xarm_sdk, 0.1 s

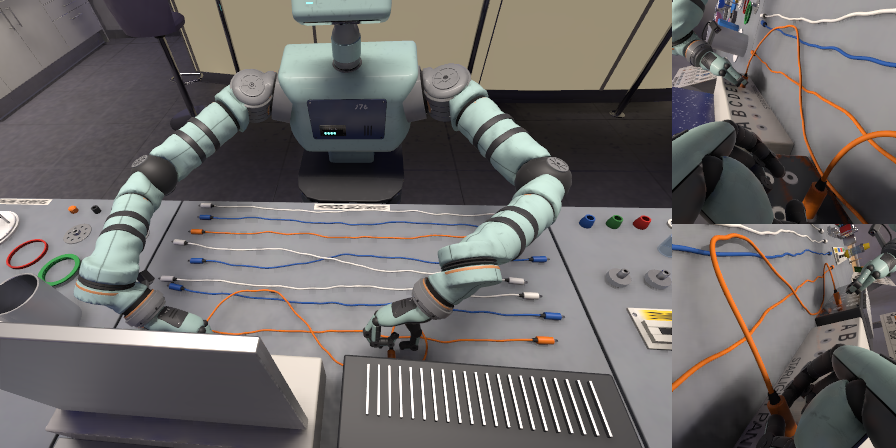R 666 -248 38, 38 2 -92, -6 100 0, 3, tips 16 27 90, 16 48 91, 6 38 52. L 647 102 68, 43 -1 -90, 0 100 -1, 14, tips 14 -21 90, 14 -58 92, 5 -37 62. Base. Camera 857 59 634, -65 -10 -75, -8 99 -6
right.set_servo_cartesian([665.9, -247.9, 37.7, -179.7, 22.4, -176.7])
right.set_gripper_position(30)
right.move_thumb(15.6, 27.4, 90.0)
right.move_index(15.7, 47.7, 91.3)
right.move_middle(5.5, 38.0, 52.3)
left.set_servo_cartesian([646.9, 102.0, 68.1, -179.3, 25.3, -180.0])
left.set_gripper_position(148)
left.move_thumb(14.1, -20.6, 90.5)
left.move_index(14.1, -57.9, 91.6)
left.move_middle(4.8, -36.6, 62.4)
base.move(0.0, 0.0, 0.0)

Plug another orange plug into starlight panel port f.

right.set_servo_cartesian([663.8, -247.6, 37.5, -179.8, 22.3, -176.7])
right.set_gripper_position(0)
right.move_thumb(15.7, 41.2, 83.2)
right.move_index(18.4, 34.3, 82.3)
right.move_middle(5.5, 38.0, 52.2)
left.set_servo_cartesian([646.9, 102.0, 68.2, -179.3, 25.4, -180.0])
left.set_gripper_position(149)
left.move_thumb(14.2, -20.7, 90.5)
left.move_index(14.2, -58.0, 92.1)
left.move_middle(4.7, -36.7, 62.6)
base.move(-0.1, 0.0, 0.0)
